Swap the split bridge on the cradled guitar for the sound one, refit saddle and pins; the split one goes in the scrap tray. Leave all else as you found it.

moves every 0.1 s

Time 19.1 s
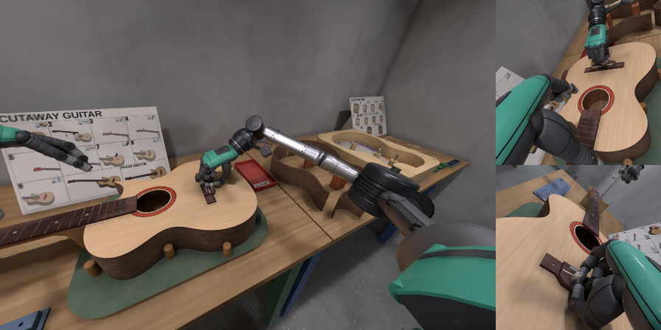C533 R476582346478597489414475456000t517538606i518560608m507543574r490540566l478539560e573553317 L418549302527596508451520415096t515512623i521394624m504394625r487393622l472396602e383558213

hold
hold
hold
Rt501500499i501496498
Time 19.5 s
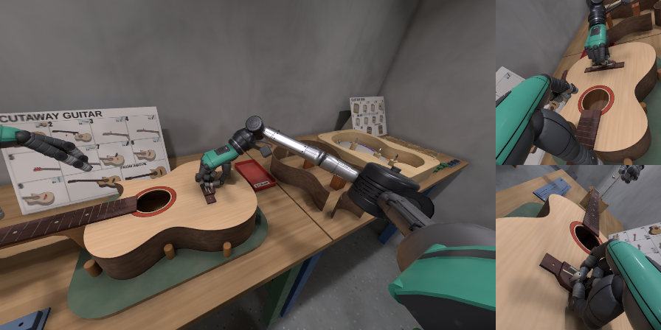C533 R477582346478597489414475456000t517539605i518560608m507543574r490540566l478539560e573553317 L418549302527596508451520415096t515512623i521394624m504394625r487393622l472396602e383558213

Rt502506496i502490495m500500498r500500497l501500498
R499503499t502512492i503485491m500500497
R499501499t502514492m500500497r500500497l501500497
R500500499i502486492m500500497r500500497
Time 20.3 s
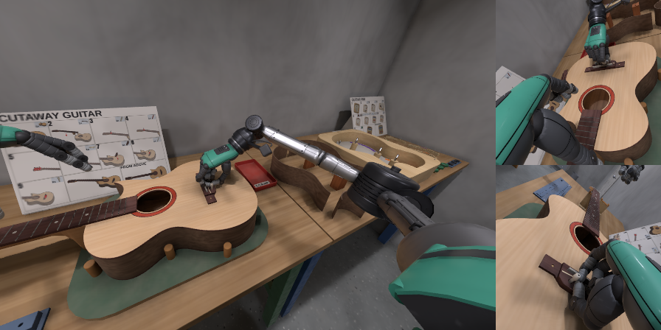C533 R477581346479597489413476456000t517539605i519556608m507543567r491540560l479540555e573553317 L418549302527596507451520415096t515512623i521394624m504394625r487393622l472396602e383558213

R500490500
Rm500500497r499501498l500501498
hold
hold
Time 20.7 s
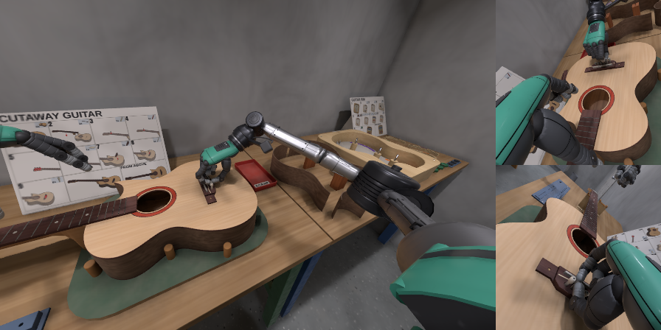C533 R476579346478597489414475456000t517539606i519556609m507543564r490541557l479541552e573552317 L418549302527596508451520415096t515512623i521394624m504394625r487393622l472396602e383558213

Ri503484489m500502499r500501499l500501498
hold
Rt501509495i501491495m500501500l500500499
Rt500501500i499500500m500498501r500499501l500499501
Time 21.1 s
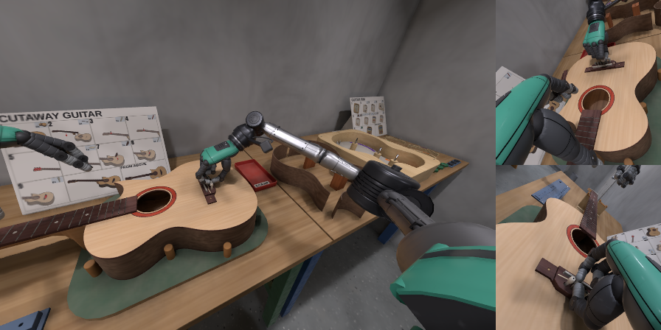C533 R476579346478597489414476456000t517539606i519556608m507545563r490542557l478542551e573552317 L418549302527596508451520415096t515512623i521394624m504394625r487393622l472396602e383558213

R500500499t500499500i500501500
Rt500498500i500502500m500499500
R500500500t500498500i500502500
Rt501497500i500503500
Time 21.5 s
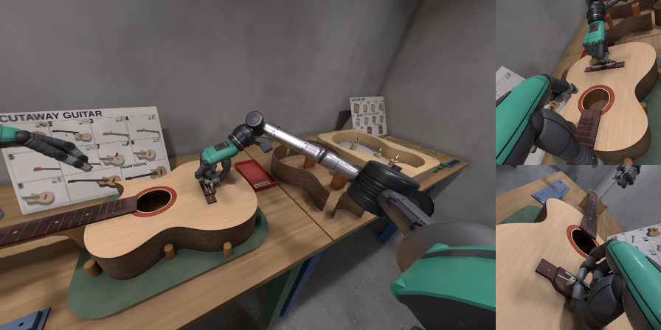C533 R476579346478597489414476456000t517537606i518559609m507543563r490541558l478541552e573552317 L418549302527596508451520415096t515512623i521394624m504394625r487393622l472396602e383558213

Rt501497500i500503500
Rm500500503r500500502l501500502
Ri500501499m500500506r500498503l500500503
Rt500499500m500501507r500499505l500499502
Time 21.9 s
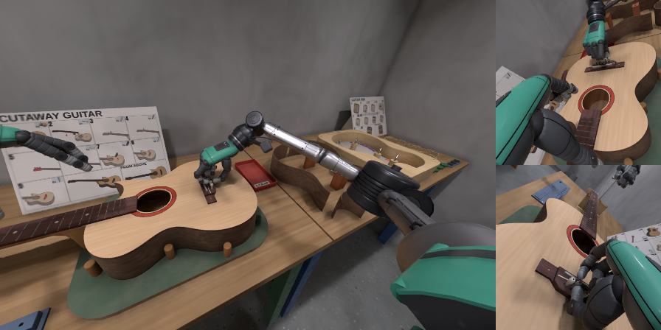C533 R476579346478597489414476456003t517534606i518561608m507543568r490540560l478541554e573552317 L418549302527596508451520415096t515512623i521394624m504394625r487393622l472396602e383558213

R499500501m499500506r500500504l501498503
R498501504m499500505r500500503l501498503
R497503506i500499500r500500502l501499503e494497502
R497505506r500500502
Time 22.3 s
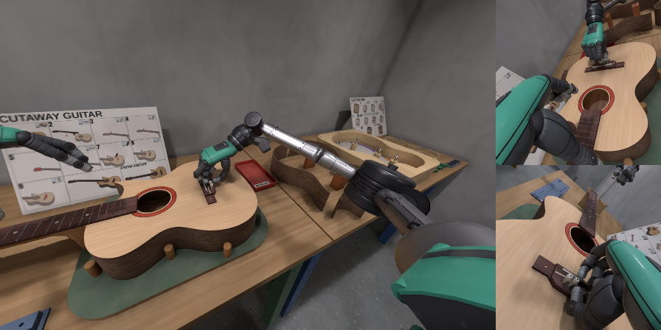C533 R475580348478597489414476456004t517533606i518561608m506543573r490540564l479539558e571552318 L418549302527596508451520415096t515512623i521394624m504394625r487393622l472396602e383558213

R498506504l500500502
R499507501r500501501
R500506500
R500505500r500500501
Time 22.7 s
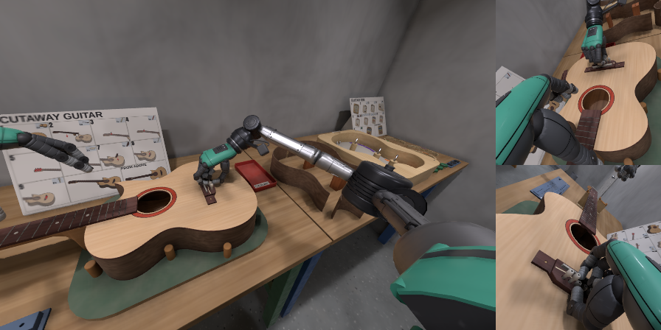C533 R475582349478597489414475456003t517534606i519560607m506543574r490540565l479539559e570553318 L418550303527596508451520415096t515512623i521394624m504394625r487393622l472396602e383558213

R500505500
Rt500499501i499500501
R500505500
hold
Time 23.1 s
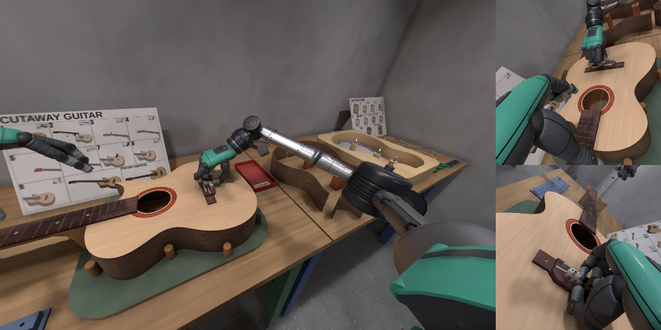C533 R475582349478597489414475456002t517535605i518561608m506543574r490540566l479539559e570553318 L418550303527596508451520415096t515512623i521394624m504394625r487393622l472396602e383558213

Rt500498502
Rt500498503
Rt500497503
hold
Rt500497504
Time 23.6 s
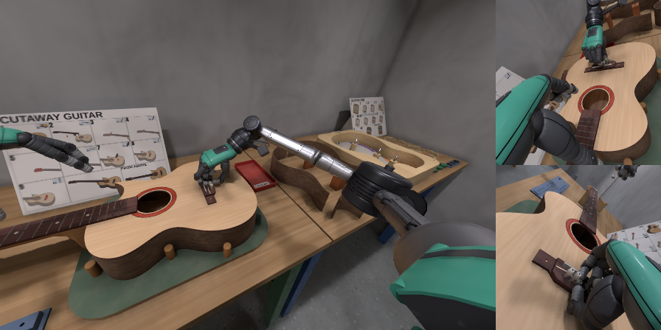C533 R475582349478597489414475456002t517535605i518561608m506543574r490540566l479539559e570553318 L418550303527596508451520415096t515512623i521394624m504394625r487393622l472396602e383558214

Rt500496504i500500499
hold
hold
Rt500495504
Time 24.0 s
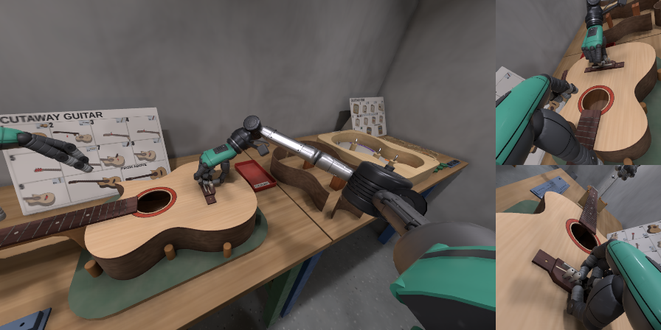C533 R475582349478597489414475456002t517535605i518561607m506543574r490540566l479539559e570553318 L418550303527596508451520415096t515512623i521394624m504394625r487393622l472396602e383558214

Rt500497503
Rt500503502i500496501
Rt500503501
Ri501495500
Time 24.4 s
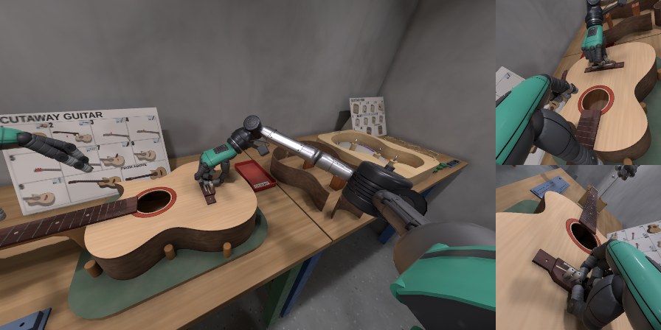C533 R475582349478597489414475456000t517536606i518559609m506543574r490540566l479539559e570553318 L418549303527596508451520415096t515512623i521394624m504394625r487393622l472396602e383558213

Rt500502501i500500499
hold
hold
Rt500502501
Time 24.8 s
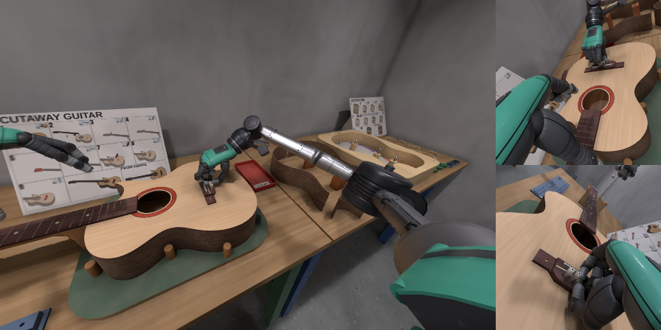C533 R475582349478597489414475456000t517538605i518560608m506543574r490540566l479539559e570553318 L418549303527596508451520415096t515512623i521394624m504394625r487393622l472396602e383558213

hold
hold
Rt501500500i501496498r500500499
Rt501506496i502490494m500500497r500500497l500501498
